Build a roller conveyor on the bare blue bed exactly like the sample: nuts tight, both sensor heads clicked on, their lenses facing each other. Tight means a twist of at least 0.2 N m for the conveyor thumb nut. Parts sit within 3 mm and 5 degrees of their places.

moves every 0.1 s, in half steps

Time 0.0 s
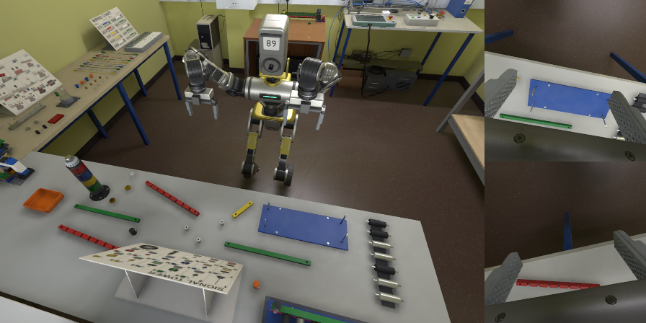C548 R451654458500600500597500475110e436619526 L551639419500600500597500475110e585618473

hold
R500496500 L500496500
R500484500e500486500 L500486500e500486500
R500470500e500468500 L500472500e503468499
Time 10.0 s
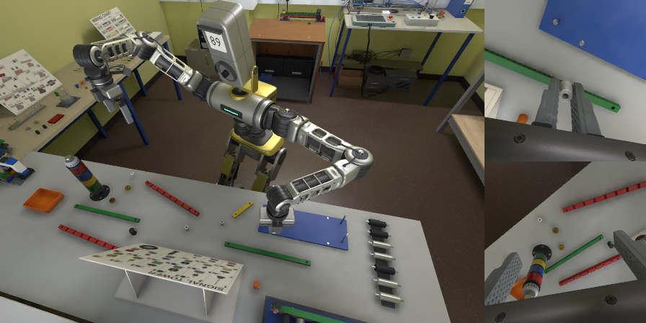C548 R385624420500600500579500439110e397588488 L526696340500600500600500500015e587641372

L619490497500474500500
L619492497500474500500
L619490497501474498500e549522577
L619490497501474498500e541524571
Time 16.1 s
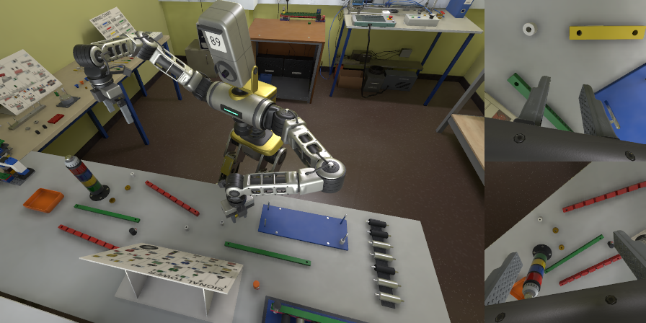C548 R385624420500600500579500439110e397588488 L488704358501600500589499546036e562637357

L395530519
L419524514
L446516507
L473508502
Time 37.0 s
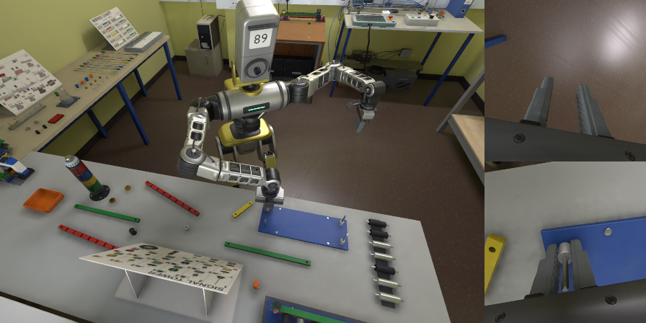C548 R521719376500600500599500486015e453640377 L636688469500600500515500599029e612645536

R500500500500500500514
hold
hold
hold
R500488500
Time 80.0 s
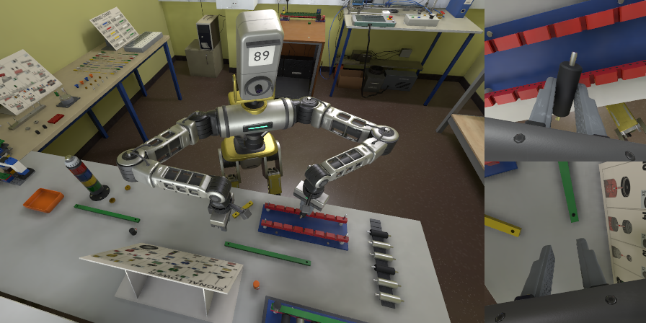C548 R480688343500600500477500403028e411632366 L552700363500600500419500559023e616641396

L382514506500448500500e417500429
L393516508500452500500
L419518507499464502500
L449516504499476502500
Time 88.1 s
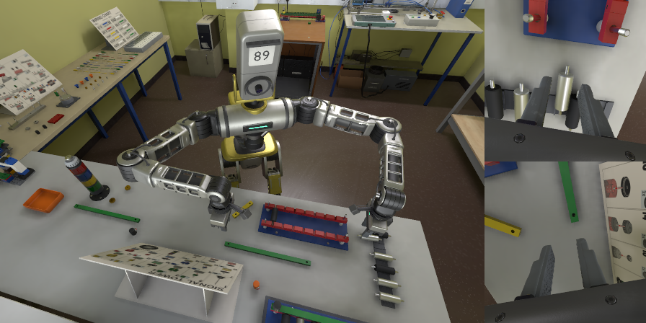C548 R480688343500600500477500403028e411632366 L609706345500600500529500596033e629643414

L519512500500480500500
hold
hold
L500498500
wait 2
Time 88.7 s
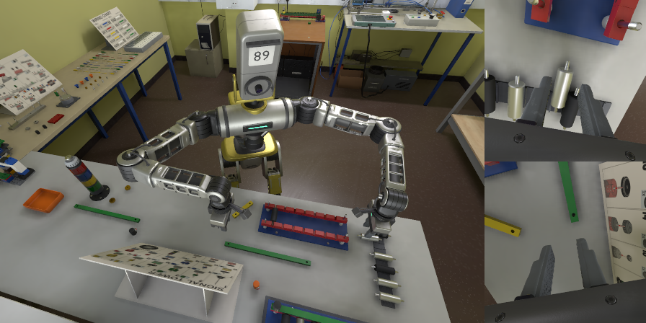C548 R480688343500600500477500403028e411632366 L611707345500600500524500597033e629644414

L503516499499500495500
L505534499496502488500
L504542500497502489500
L504542500498500492500
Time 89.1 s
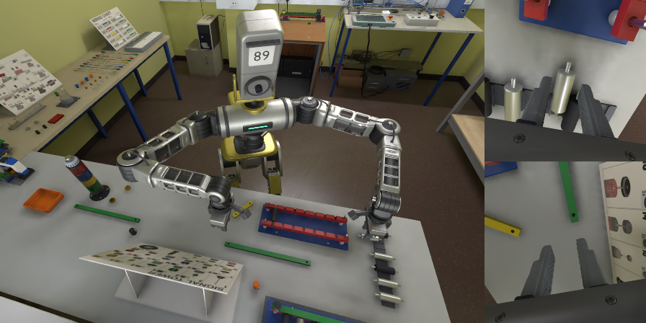C548 R480688343500600500477500403028e411632366 L612712345505600498524500597033e629646414

L504538498499500495500
L501530498
L500516500
L502504501
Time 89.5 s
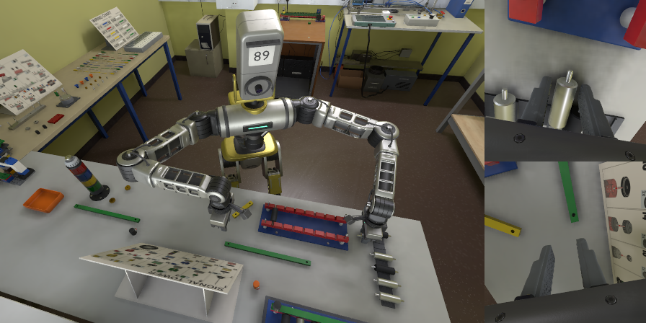C548 R480688343500600500477500403028e411632366 L612720344509600498524500597033e628648413

hold
L500500500500500500467
hold
hold
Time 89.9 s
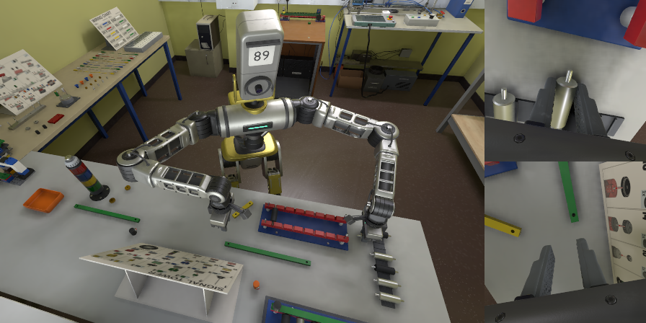C548 R480688343500600500477500403028e411632366 L612720345509600498524500597023e628648413

hold
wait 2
L500480500
L500454500
L495424501500502500500
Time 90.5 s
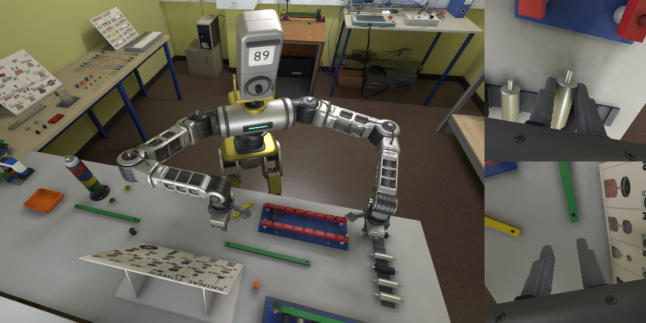C548 R480688343500600500477500403028e411632366 L612713345509600498525500597023e629646414

L484406504502510501500e504462505
L450414514503530502500e499464502
L415436525506550501500e495472492
L397454531506560501500
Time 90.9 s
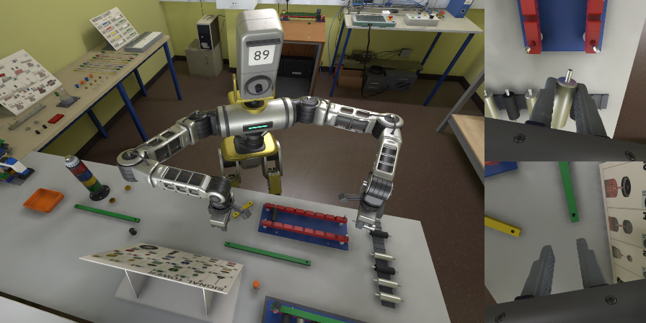C548 R480688343500600500477500403028e411631366 L599696349507600498550498586023e629639414

L391464533506564501500
L387476532505566503500
L384490533505568503500
L385504536505568503500
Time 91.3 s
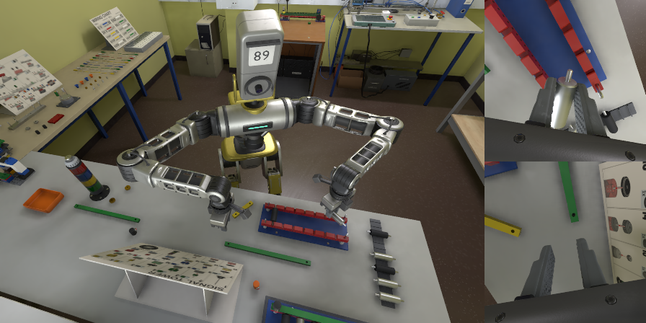C548 R480688343500600500477500403028e411632366 L574692356505600499586496550023e625637407

L386512534504568505500
L384514533504568505500
L386516534502568504500e446500442
L393528531502564504500
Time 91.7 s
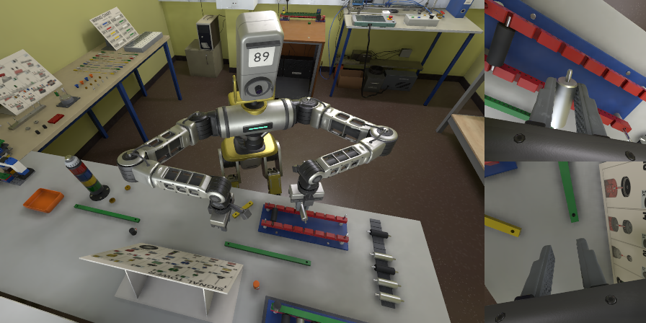C548 R480688343500600500477500403028e411632366 L551695363502600499600498506023e615638395

L406538527502554504500
L440542518501534503500
L473542510501516503500
L492526502
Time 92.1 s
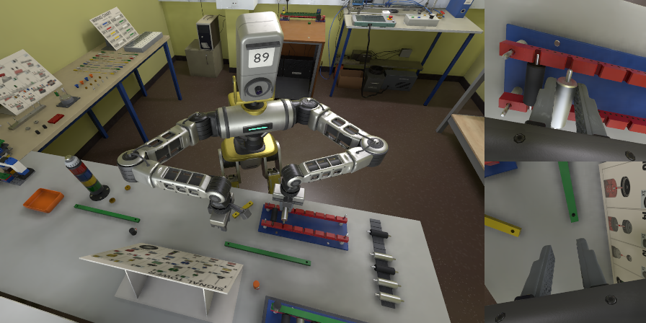C548 R480688343500600500477500403028e411632366 L537704367500600500597500477023e606643387

hold
L500500500500500500500
hold
L502502501
L502510501
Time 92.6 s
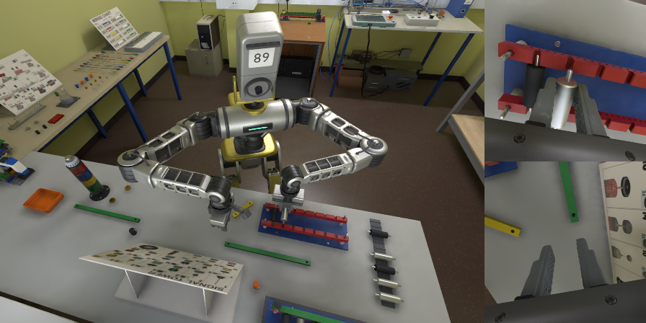C548 R480688343500600500477500403028e411632366 L537705367500600500597500477023e606643387

L499518502
L500520500
L500518500
L500516500
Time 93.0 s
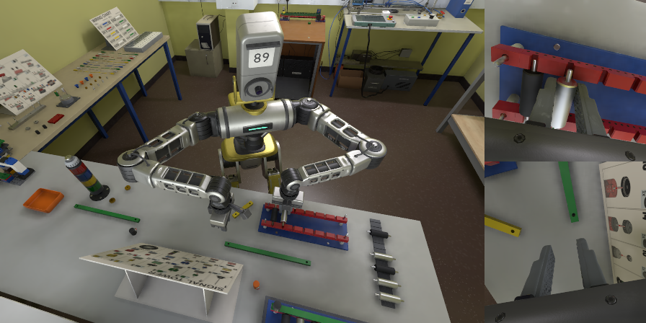C548 R480688343500600500477500403028e411632366 L537709367500600500597500477023e606646387

L500516500
L500512500
L500508500
hold
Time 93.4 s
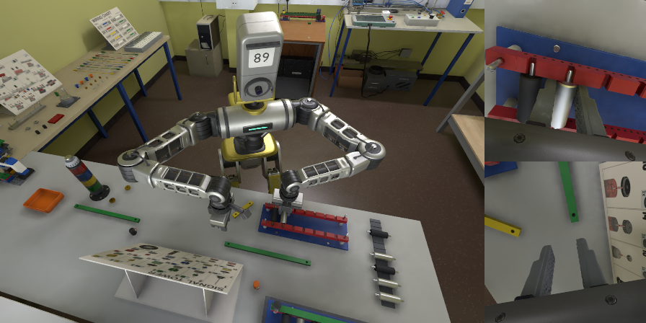C548 R480688343500600500477500403028e411632366 L537712367500600500597500477023e606647387

hold
L500500500500500500510
L500500500500500500506
L500496500
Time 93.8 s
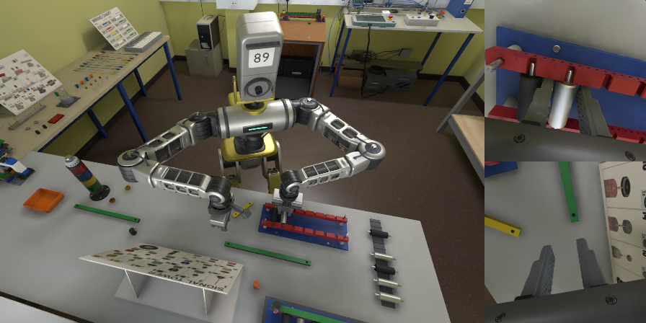C548 R480688343500600500477500403028e411632366 L537712367500600500597500477029e606647387

L503480499
L509462496500496500500
L538452491500480500500
L573454483500464500504
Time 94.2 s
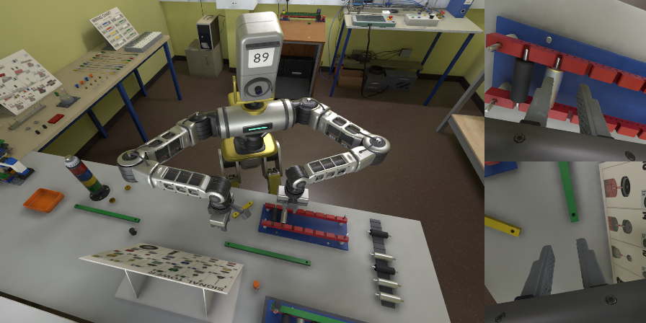C548 R479688343500600500477500403028e411632366 L541704366500600500599500484029e609644389

L599468480500454500500
L611482476500446500500
L616488474500442500500
L616488474501442498500
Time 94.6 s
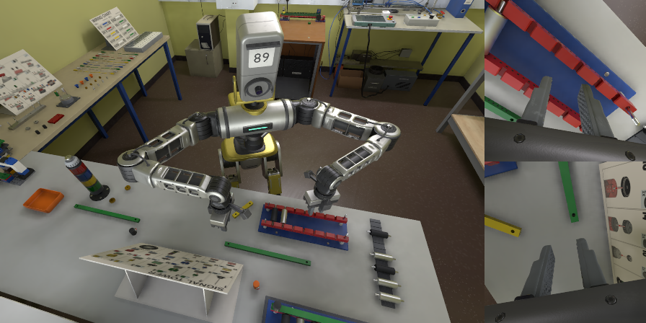C548 R480688343500600500477500403028e411632366 L564699361499600500597501524033e623642404

L616488474501444498500e536492557
L614492473500444500500e531494554
L613500475498444499500e522500544
L613510475501444498500e515504533
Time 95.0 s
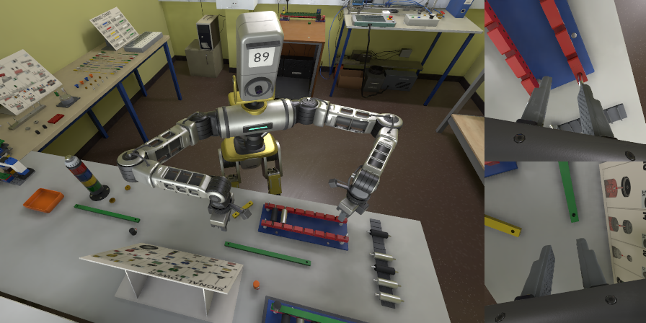C548 R480688343500600500477500403028e411632366 L593698355500600500574500567033e630641416

L613520475501444498500e513506529
L611528476498446499500
L608530476498448499500
L601528477501450498500
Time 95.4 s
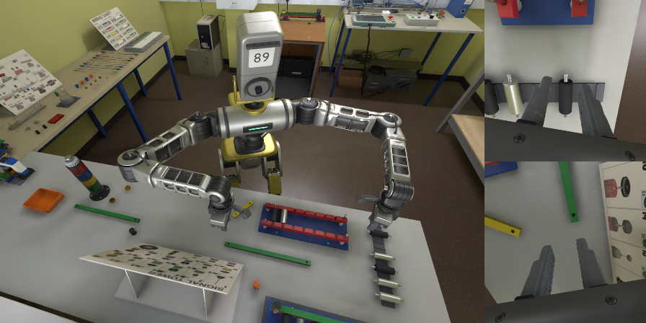C548 R480688343500600500477500403028e411632366 L618704349499600500541500591033e632643420

L577522481501462498500
L549514488498476499500
L525506494498488499500
hold
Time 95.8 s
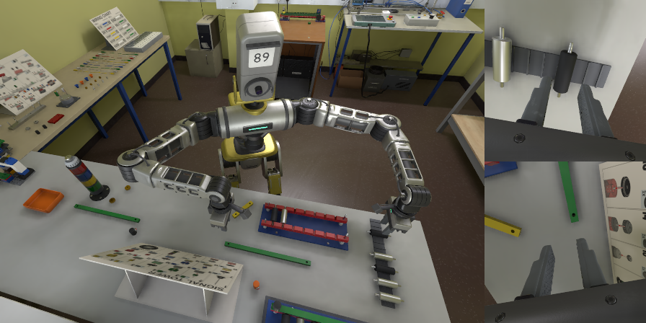C548 R480688343500600500477500403028e411632366 L628706347500600500525500597033e631644419

hold
L498500499
L498504499
L498526499
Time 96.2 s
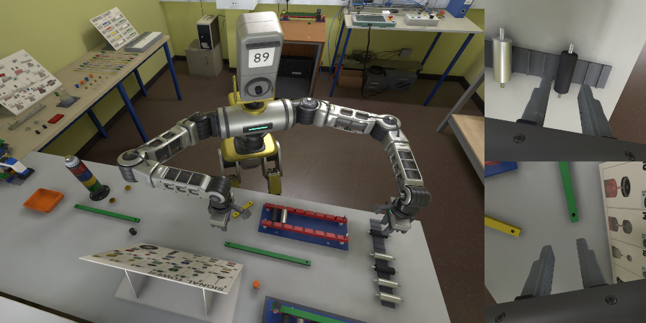C548 R480688343500600500477500403028e411632366 L627707347500600500525500597033e631645419

L498550499
L500558500
L500550500
L500528500
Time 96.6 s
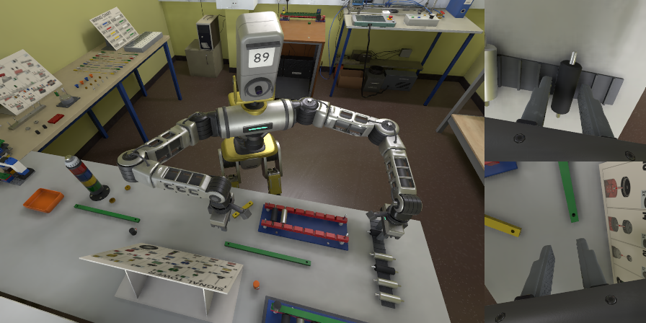C548 R480688343500600500477500403028e411632366 L627719347500600500525500597033e630648417

L500508500
hold
L500500500500500500467
hold
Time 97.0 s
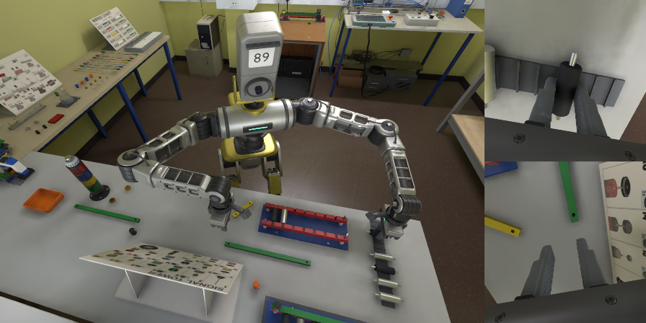C548 R480688343500600500477500403028e411632366 L627719347500600500525500597023e630649417

hold
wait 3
L500478500
L495452501498502499500
L466428505500518500500
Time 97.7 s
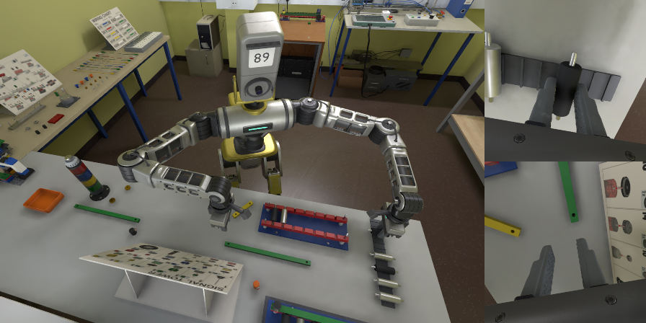C548 R480688343500600500477500403028e411632366 L627714347500600500526500597023e631647418

L437418508500534500500e504468505
L410426513500548500500e500470500
L391444518502560501500e495478490
L381466519502566501500
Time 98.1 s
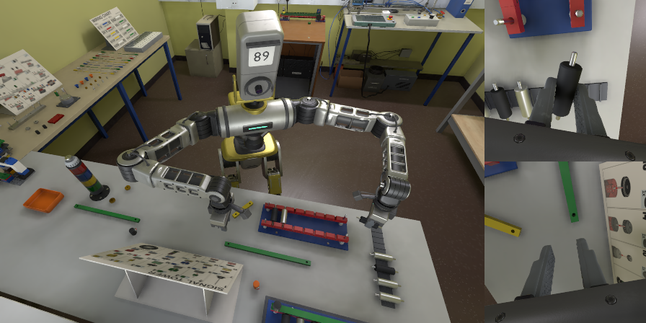C548 R480688343500600500477500403028e411632366 L608698350500600499558500582023e631641418

L376482519502568501500
L374500519500568500500
L373514521500568500500
L373518521502568501500
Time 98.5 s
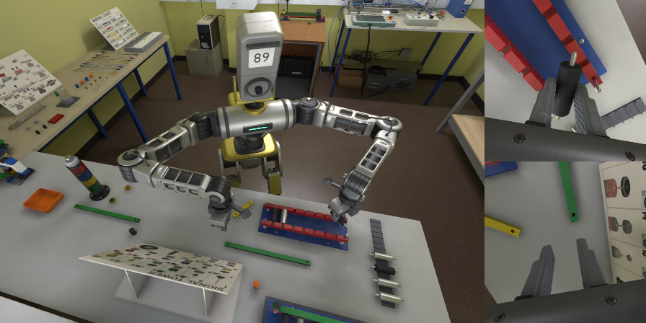C548 R480688343500600500477500403028e411632366 L584697354501600499588500547023e627641410

L374518519502568501500e457498436
L376520519500566500500
L386518518500562500500
L414520515501548503500
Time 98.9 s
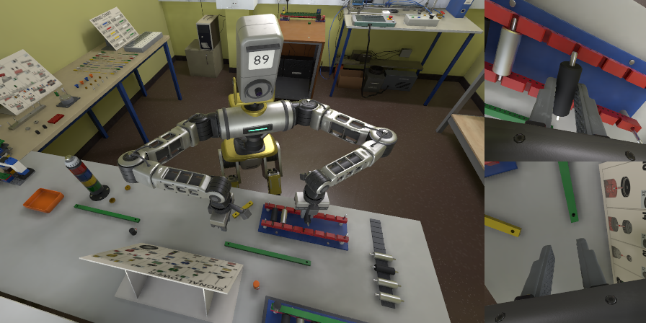C548 R480688343500600500477500403028e411633366 L553702359501600500600499491023e615642395

L445520509501530503500
L474514505499514502500
L492504502500504500500
L500500500
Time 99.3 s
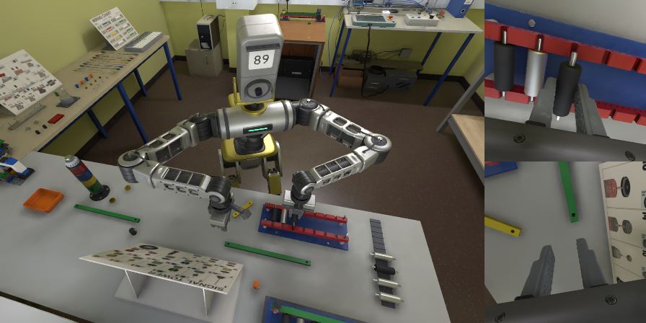C548 R480688343500600500477500403028e411633366 L545705360500600500597500477023e611643390

hold
hold
hold
Re501492498 L501510498e501496498
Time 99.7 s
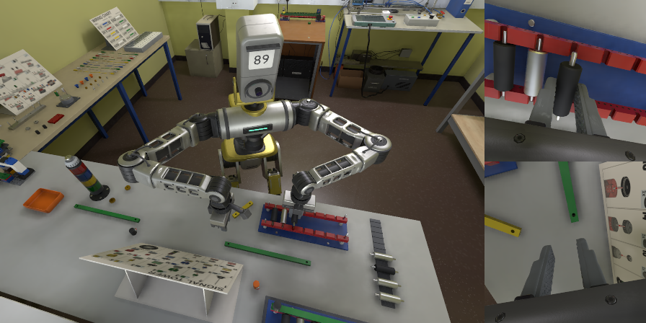C548 R480688343500600500477500403028e411633366 L546705360500600500597500477023e610643390

L500518500500502500500
L500520500
L500520500
L500516500
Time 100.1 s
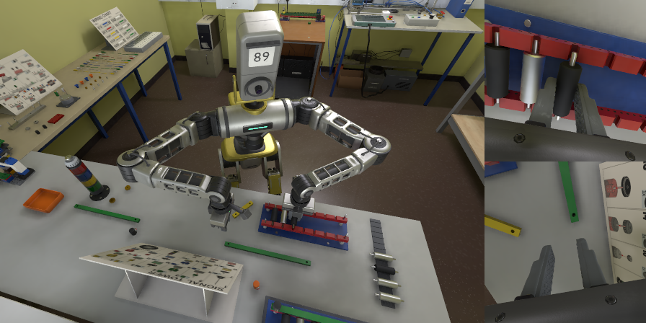C548 R480688343500600500477500403028e411632366 L546709360500600500597500476023e610644390

L500514500
L500512500
L500508500
hold
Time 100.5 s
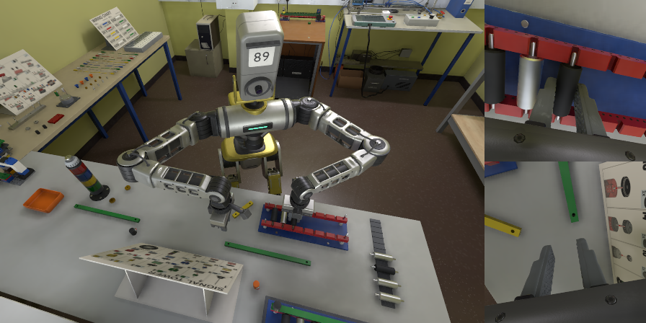C548 R480688343500600500477500403028e411632366 L546712360500600500597500476023e610646390

hold
L500500500
hold
L500500500500500500510
L500500500500500500506
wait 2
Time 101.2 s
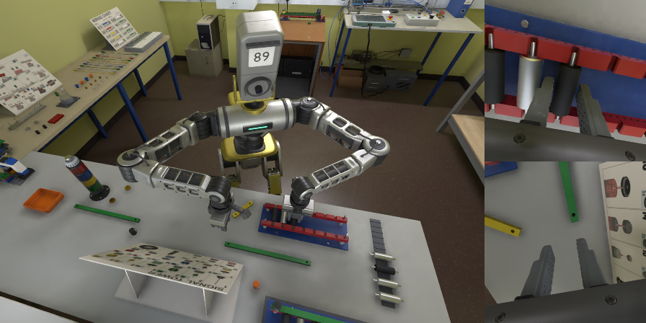C548 R480688343500600500477500403028e411632366 L546712360500600500597500476029e610646390

L500496500
L502478501500498500500
L509460496500494500500
L542454481500476500500
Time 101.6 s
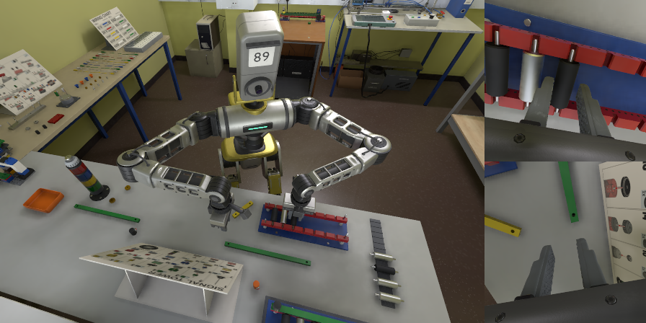C548 R480688343500600500477500403028e411632366 L546707360500600500598500478029e611644391

L576458464500456500504
L597470456500442500500
L607484450500436500500
L611490448500434500500
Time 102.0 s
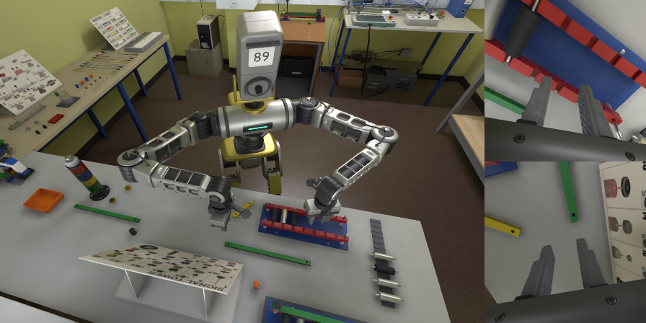C548 R480688343500600500477500403028e411632366 L566700350500600500598500519033e619641399

L613492449500434500500
L613494449498434499500
L611498448499434497500
L608510449501434498500e498500499
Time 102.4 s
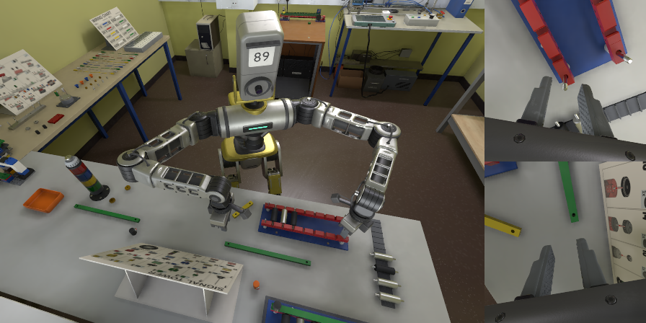C548 R480688343500600500477500403028e411632366 L592699339500600500576500565033e623641404

L607524450500436500500e494504491
L605530449498438499500
L599530452499442497500
L576524464499454497500
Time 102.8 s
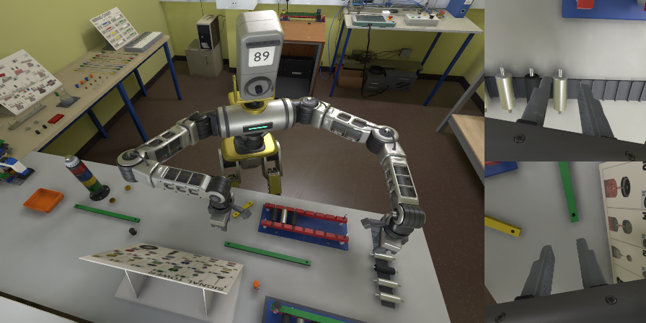C548 R480688343500600500477500403028e411632366 L615704328500600501537500593033e620643399

L549516476498470499500
L524508487498486499500
hold
hold
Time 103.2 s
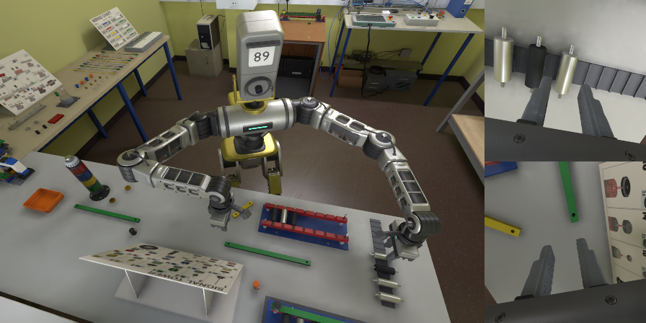C548 R480688343500600500477500403028e411632366 L622707325500600500523500597033e617645396

hold
L501526498
L503552499
L502558501
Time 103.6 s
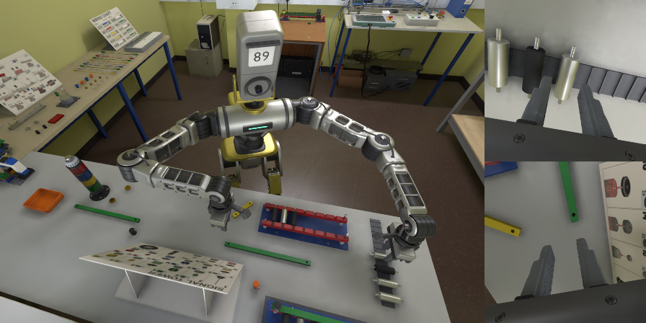C548 R480688343500600500477500403028e411632366 L622712325500600500523500597033e616647396

L500550500
L499530502
hold
hold
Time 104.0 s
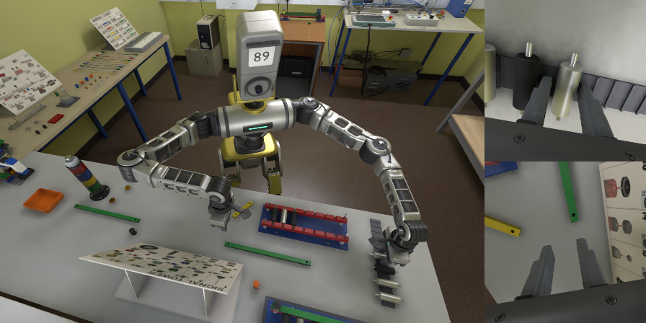C548 R480688343500600500477500403028e411632366 L622719325500600500523500597033e615651396

hold
L501500498500500500467
hold
L498500499
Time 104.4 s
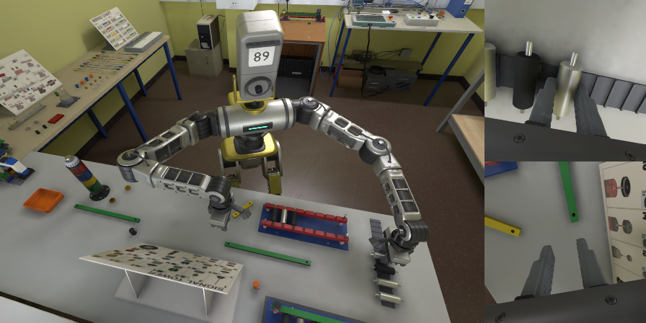C548 R480688343500600500477500403028e411632366 L622719325500600500523500597023e615651395

hold
hold
hold
L500480500
L496456502500502500500
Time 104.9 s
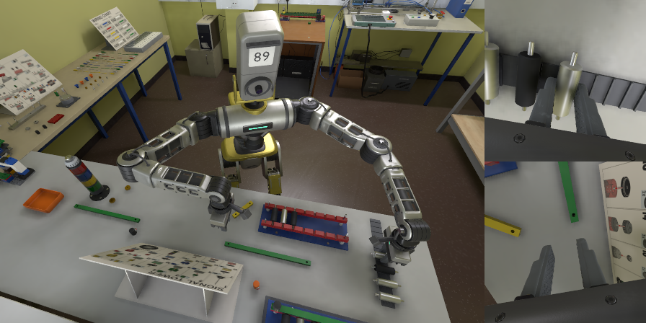C548 R480688343500600500477500403028e411632366 L622716325500600500524500597023e616650396

L477434512500516500500
L452422522500532500500
L427430535500548500500
L409446546502562501500
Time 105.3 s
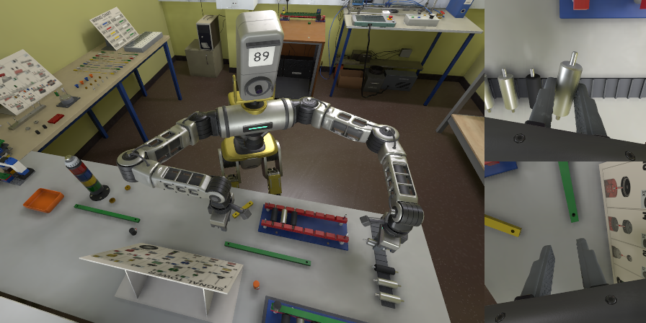C548 R480688343500600500477500403028e411632366 L609701331501600499550500586023e621643401

L400460549502568501500
L397468550502570501500
L395484551502572501500e501484503
L393502552502572501500
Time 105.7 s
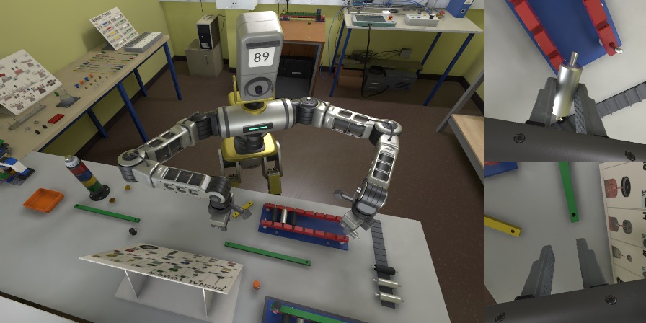C548 R480688343500600500477500403028e411632366 L587696342500600499588500548023e623639405

L392516554502572501500
L393524552502572501500
L396528549500570500500
L405528545500564500500
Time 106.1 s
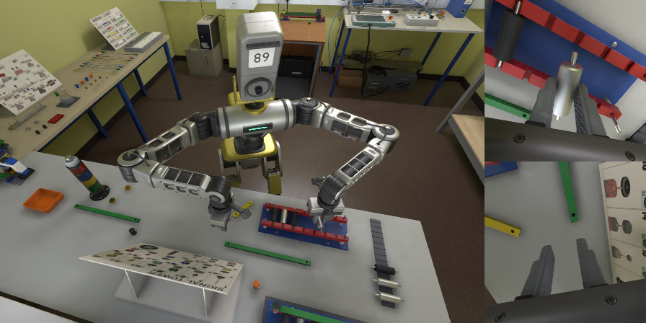C548 R480688343500600500477500403028e411632366 L564701353501600499600499496023e620641400

L430526535502546501500
L456522522502528501500
L479514511499514502500
hold
